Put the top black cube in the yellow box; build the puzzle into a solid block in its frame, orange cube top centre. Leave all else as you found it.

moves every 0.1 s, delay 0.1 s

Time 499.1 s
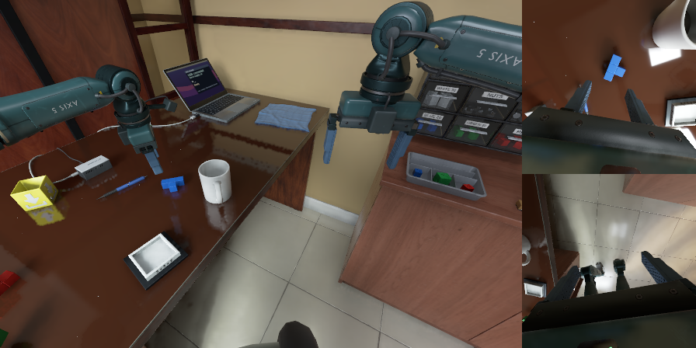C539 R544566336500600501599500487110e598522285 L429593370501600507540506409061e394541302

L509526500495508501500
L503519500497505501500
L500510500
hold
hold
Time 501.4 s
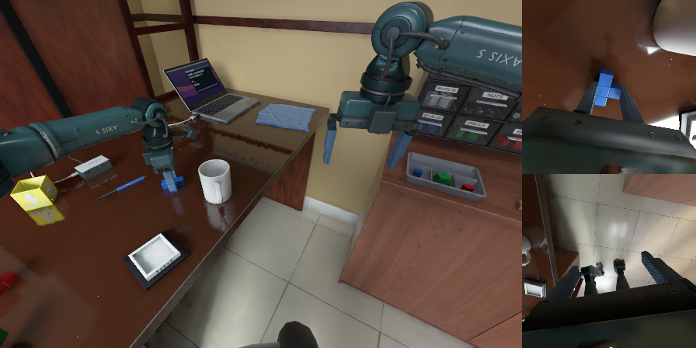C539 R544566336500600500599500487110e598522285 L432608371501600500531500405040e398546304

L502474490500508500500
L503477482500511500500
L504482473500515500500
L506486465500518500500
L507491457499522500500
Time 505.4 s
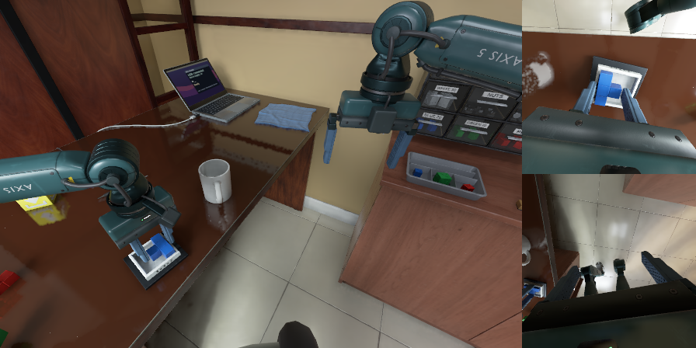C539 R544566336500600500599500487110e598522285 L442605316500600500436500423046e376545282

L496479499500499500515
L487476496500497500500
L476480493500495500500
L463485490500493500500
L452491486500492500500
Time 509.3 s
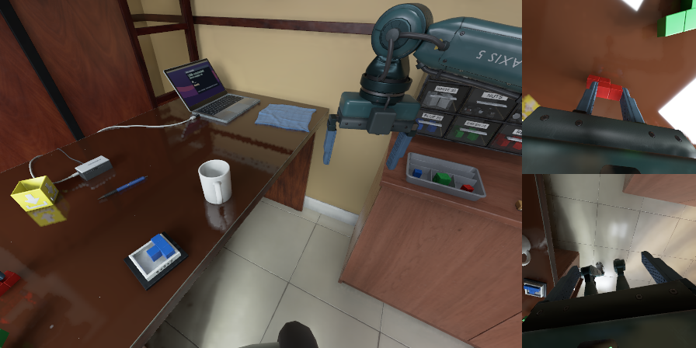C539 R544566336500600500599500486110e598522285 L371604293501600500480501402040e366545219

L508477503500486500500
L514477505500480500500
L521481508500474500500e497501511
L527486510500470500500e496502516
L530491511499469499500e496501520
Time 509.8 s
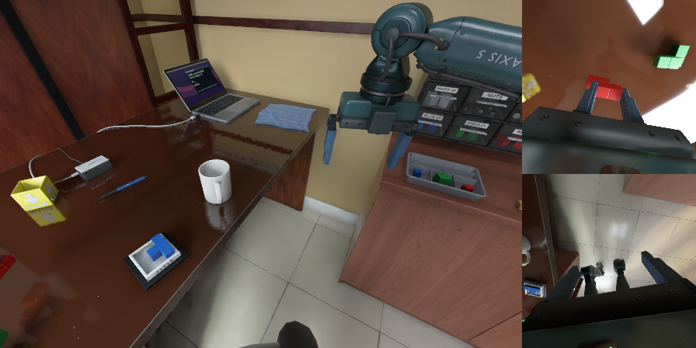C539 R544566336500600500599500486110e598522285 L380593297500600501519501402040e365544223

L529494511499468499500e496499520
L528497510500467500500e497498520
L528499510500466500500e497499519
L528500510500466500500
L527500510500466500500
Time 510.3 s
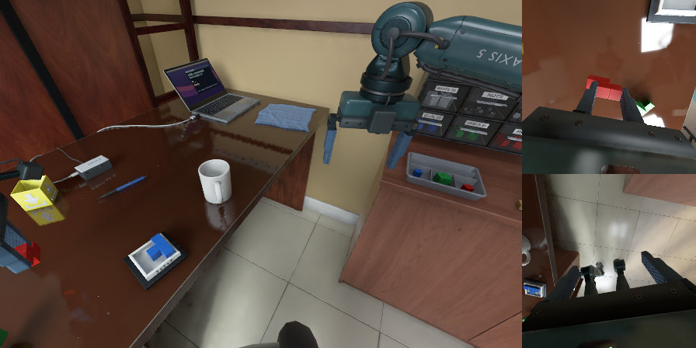C539 R544566336500600500599500487110e598522285 L395591303500600501572500431040e364544235

L526500510500466500500
L526500510500466499500
L527500510500466499500
L527500510500466500500
L528500510500466500500
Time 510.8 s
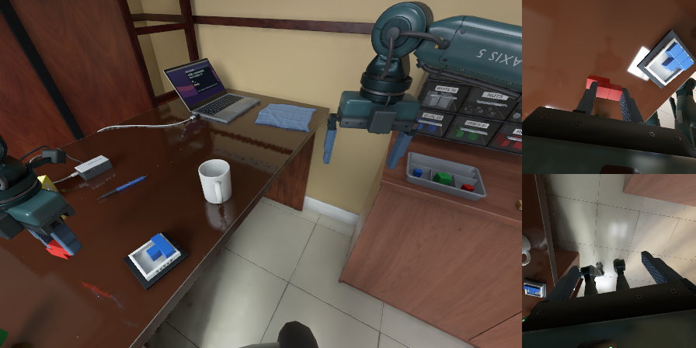C539 R544566336500600501599500486110e598522285 L410591308500600500599500486040e364542249

L528500510500466500500
L528500510500466500500
L529500511500467499500
L531501512500468499500
Re500500500 L532502512500468500500e513496535
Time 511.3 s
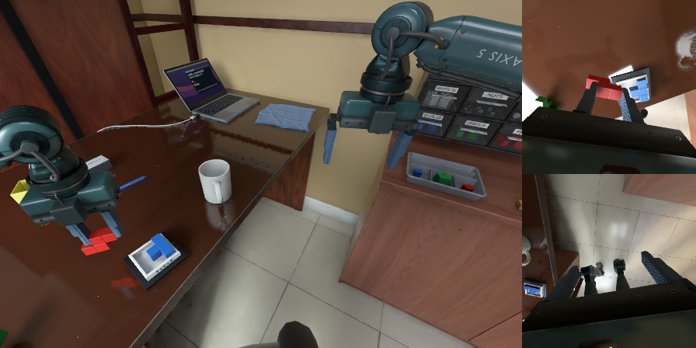C539 R544566336500600501599500487110e598522285 L425591314500600500589500546040e368542266

L531504511500471500500
L527504510500476500500
L520507507500483500500
L513508505500490500500
hold
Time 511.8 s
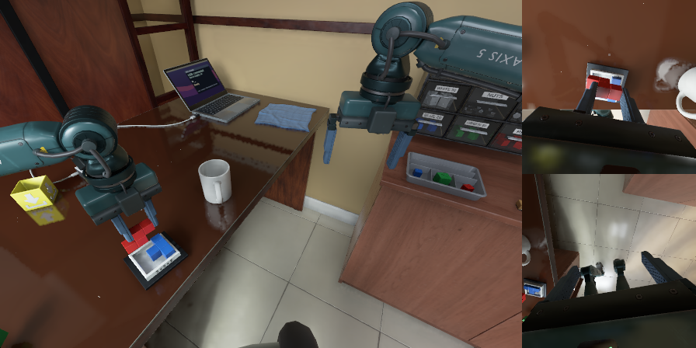C539 R544566336500600500599500487110e598522285 L438595319500600500565500576040e375542280

L501501500500499499500
hold
L500500500500500500500
hold
L499501500
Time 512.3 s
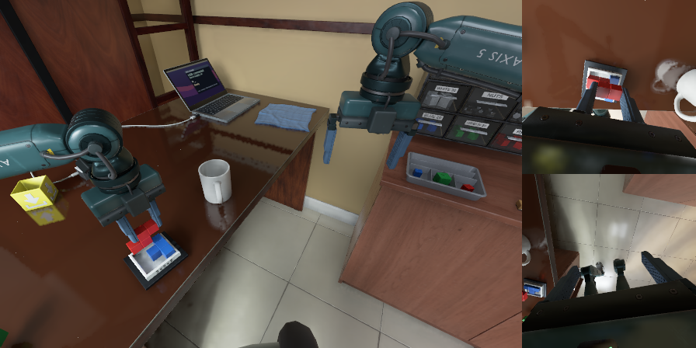C539 R544566336500600500599500487110e598522285 L438595319500600500564500577040e375542280

L498502500499500500500
L499504500
L500505500
L500505500
L500505500
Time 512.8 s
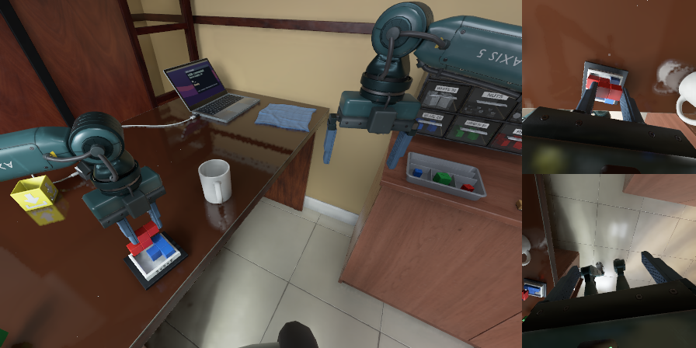C539 R544566336500600500599500487110e598522285 L438597319500600499564501577040e375542280

L500505500
L501505500
L501505500
L501505501
L500504501
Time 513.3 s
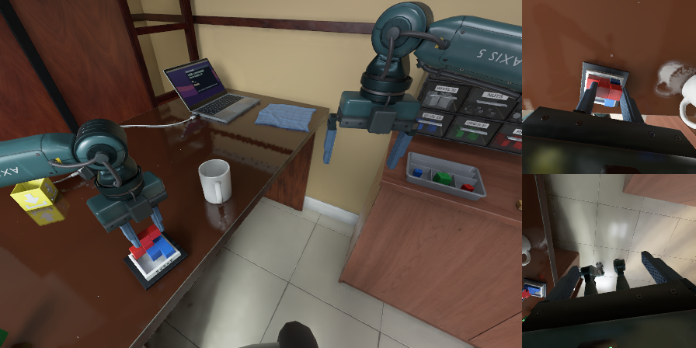C539 R544566336500600500599500486110e598522285 L438600319500600499564501577040e375543280

L500504500
L500504500
L500505500
L500504500
hold
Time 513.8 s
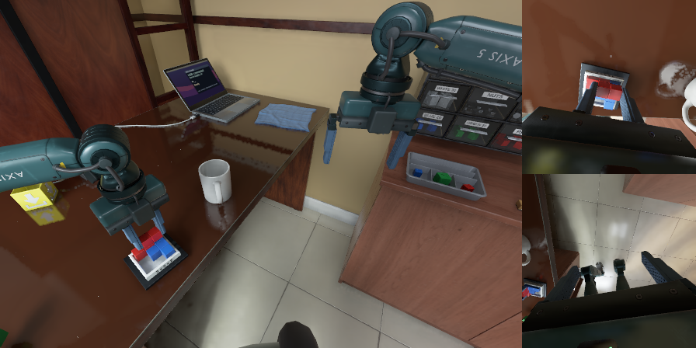C539 R544566336500600500599500487110e598522285 L438602319500600499564501577040e375544280

L500501500
hold
hold
L500500500500500500510
L500500500500500500506
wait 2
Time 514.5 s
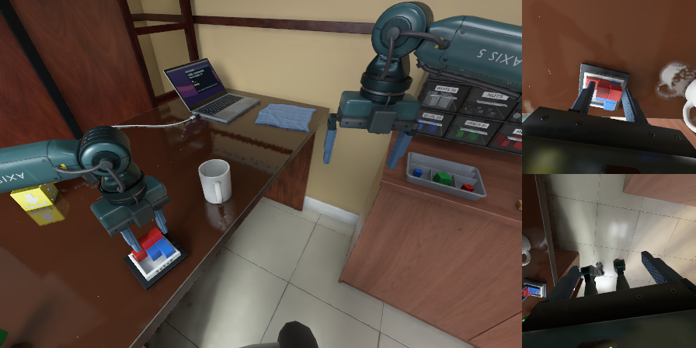C539 R544566336500600500599500487110e598522285 L438602319500600499564501577046e375544280

hold
hold
L500489500500502500500
L499477500500505500494
L497471498500513500500
L494473496500522500500
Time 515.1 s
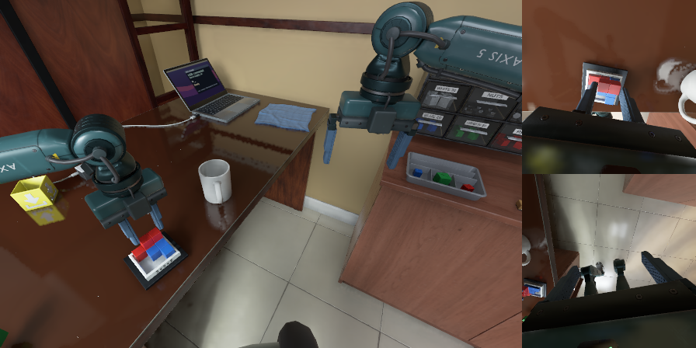C539 R544566336500600500599500487110e598522285 L438594319500600499571500570040e374542279

L489478493500526500500
L485482491500528500500
L480488489500531500500
L477493487500534500500
L475498485500535500500
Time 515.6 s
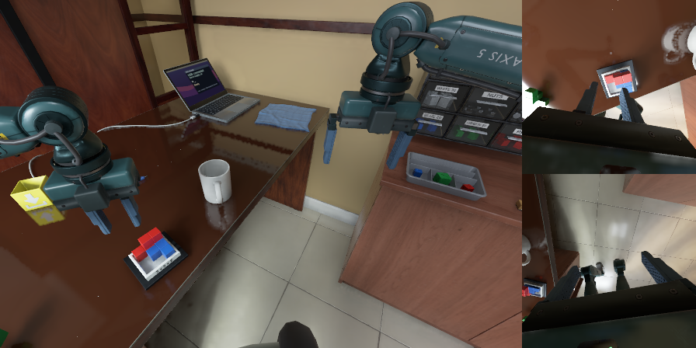C539 R544566336500600500599500487110e598522285 L429586314500600500597500523040e369541270

L474500484500535500500
L474502484500533500500
L475505485500529500500
L482508489500521500500
L489509493500512500500
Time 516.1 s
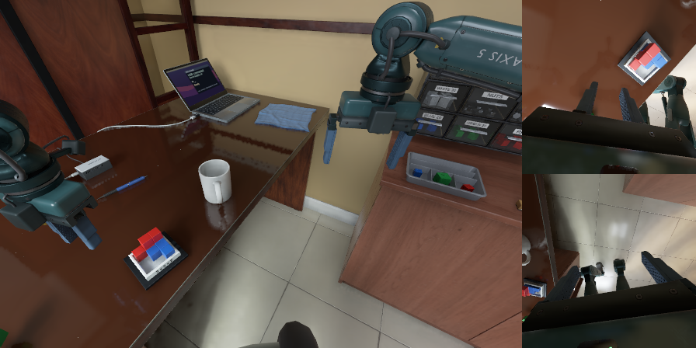C539 R544566336500600500599500487110e598522285 L416587306500600500595500469040e365542253

L495506497500505500500
hold
hold
hold
B498501499
B492503498
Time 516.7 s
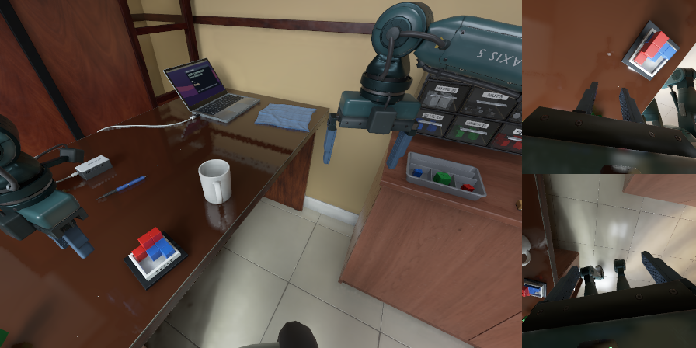C539 R544566336500600500599500486110e598522285 L415589305500600500594500465040e364542250

B484505496
B475508493
B468512491
B460515489
B453517487
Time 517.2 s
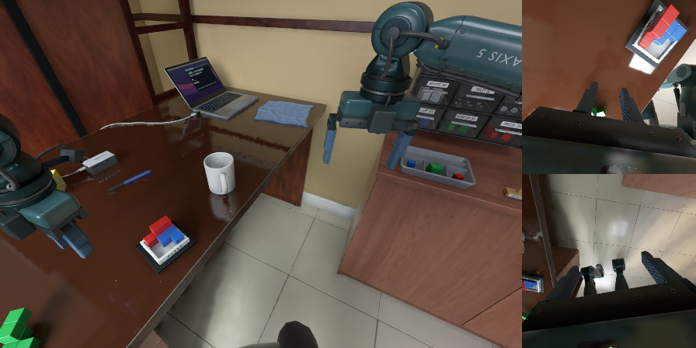C539 R544566336500600500599500487110e598522285 L415589305500600500594500465040e364542250

B448518485
B443520484
B439522483
B436524482
B435524482
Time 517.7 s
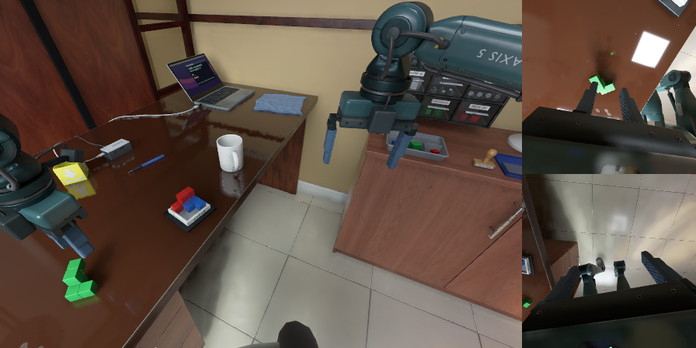C539 R544566336500600501599500487110e598522286 L415589305500600500594500465040e364542251

B433524481
B434524482
B434524482
B437523482
B441521483
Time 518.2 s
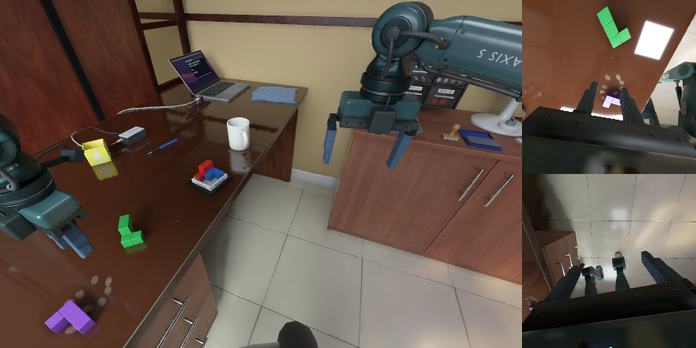C539 R544566336500600501599500486110e598522285 L415589305500600500594500465040e364542251

B445520484
B450518486
B457515488
B463513490
B470510492
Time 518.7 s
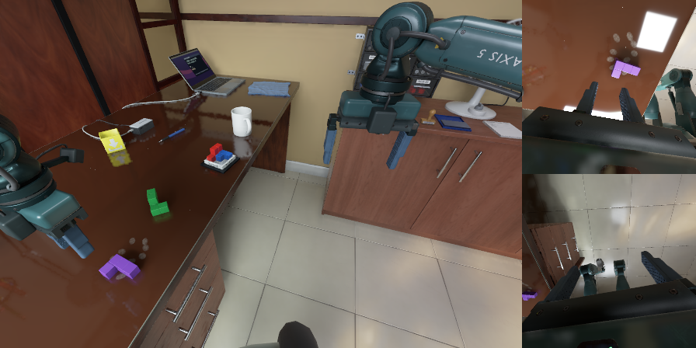C539 R544566336500600501599500487110e598522285 L415589305500600500594500465040e364542251

B479507494
B487505496
hold
B495504498
B490511496
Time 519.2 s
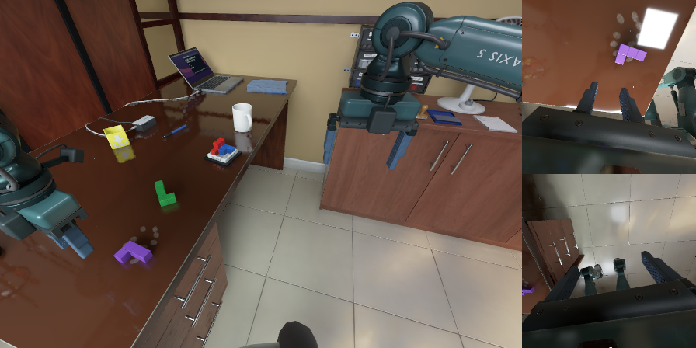C539 R544566336500600500599500486110e598522285 L415589305500600500594500465040e364542250

B481519492
B475525490
B470529488
B467533486
B467534485
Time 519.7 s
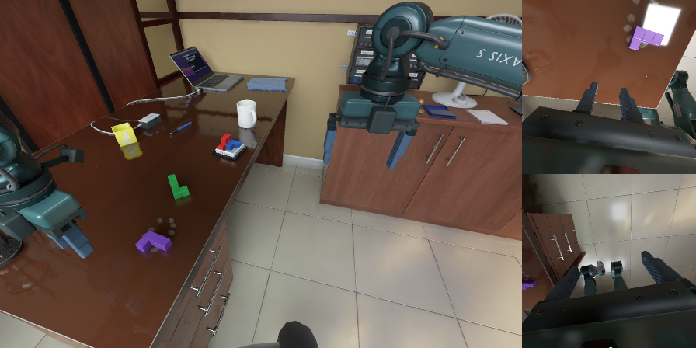C539 R544566336500600500599500487110e598522285 L415589305500600500594500465040e364542251

B467534486
B469531487
B473527489
B480521491
B486514494
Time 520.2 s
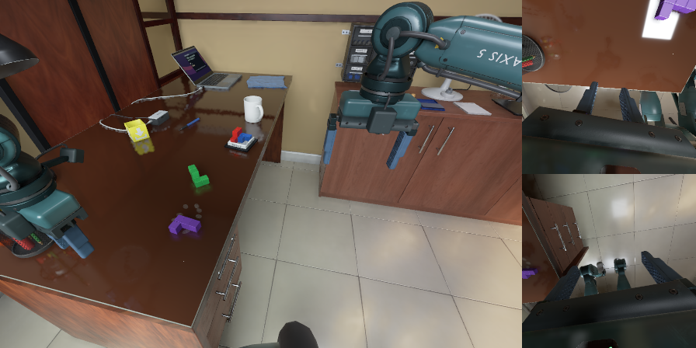C539 R544566336500600501599500487110e598522286 L415589305500600500594500465040e364542251

B493506497
hold
hold
hold
hold
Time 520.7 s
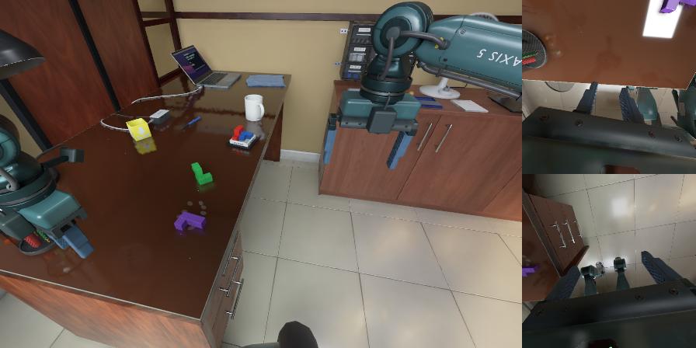C539 R544566336500600500599500486110e598522285 L415589305500600500594500465040e364542251

L494492495
L486485489501501499500
L473485480502503498500
L461490471502504498500
L454494466502505498500
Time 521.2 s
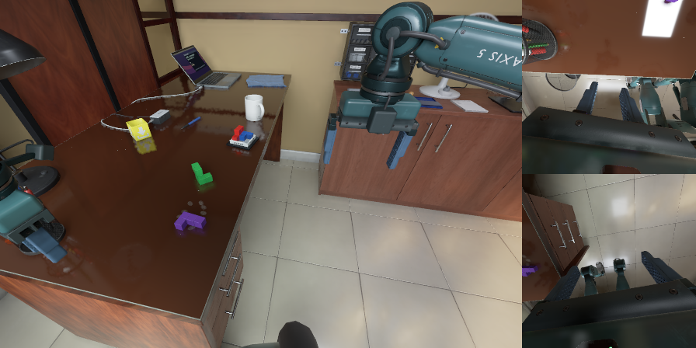C539 R544566336500600500599500487110e598522285 L404583297502600502592499462040e364543233

L453498465502505498500e513510432
L452500468503505498500e518511442
L452501472502505498500e518503452
L453501479502505499500e515494465
L453500485502506499500
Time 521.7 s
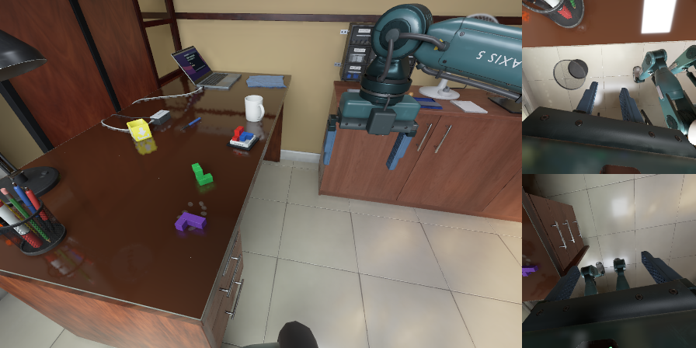C539 R544566336500600500599500486110e598522285 L379583280507600507588497453040e372544204

L457499494503505499500
L462500501503504499500
L465500511502504499500
L468500519502504499500e490500521
L472501528502504499500e487500528
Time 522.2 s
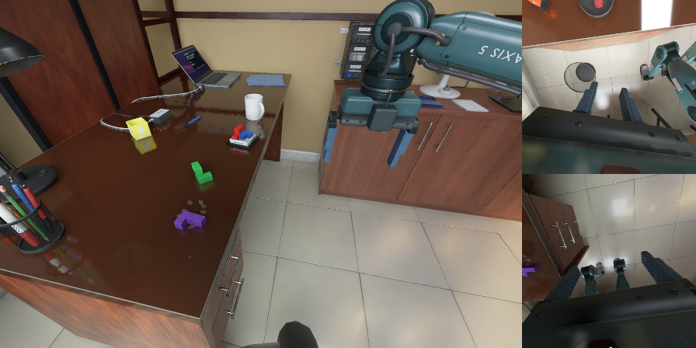C539 R544566336500600500599500487110e598522285 L358582283511599511584497446040e371544206

L476500536503504499500e486499535
L480500545503505499500e485499544
L482500553503506499500e487498549
L483501558504506499500e490498554
L484502560504505499500
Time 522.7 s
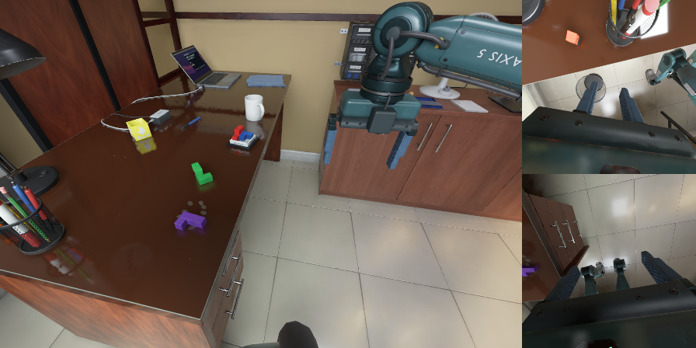C539 R544566336500600501599500486110e598522285 L347583307515598515578497438040e364543230

L485506557504504500500
L487513551503504500500
L490521537503503500500
L494528524502502500500
L498526512502501500500
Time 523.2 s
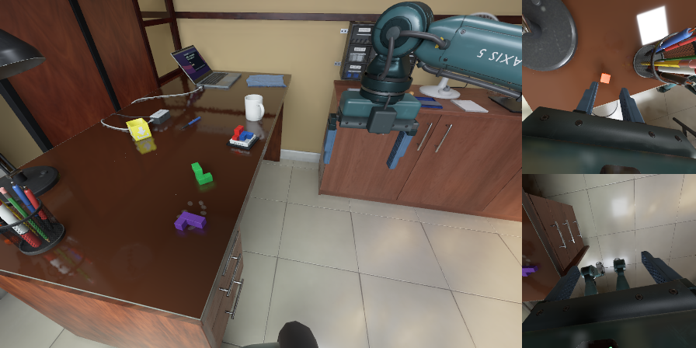C539 R544566336500600501599500487110e598522285 L340592329518597518574499433040e365542253

L500521505501501500500
L500511500
hold
hold
L500500500
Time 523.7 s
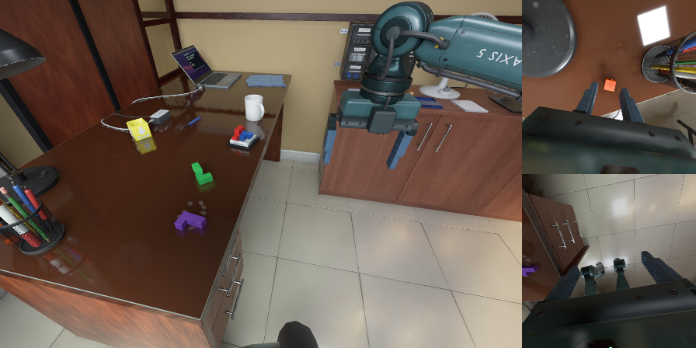C539 R544566336500600500599500487110e598522285 L340597330518597519573500432040e365543254

L500501500
L502506500
L503512500501500499490
L502515500
L501514500500500500500
L501511500
